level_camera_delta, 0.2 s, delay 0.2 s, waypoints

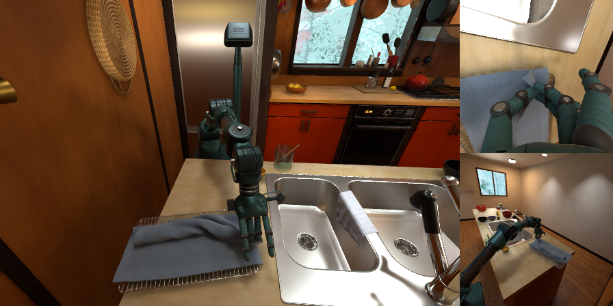R 72 553 409, 9 94 -34, 12 -35 -93, 0, tips 0 -12 143, 35 77 145, 12 3 145, -12 4 146, -35 77 145. Camera 1552, 0 52 85, 100 0 0

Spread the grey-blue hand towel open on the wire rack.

R499513497501501500500t500510496i500500500m500494497r500493496l500501500
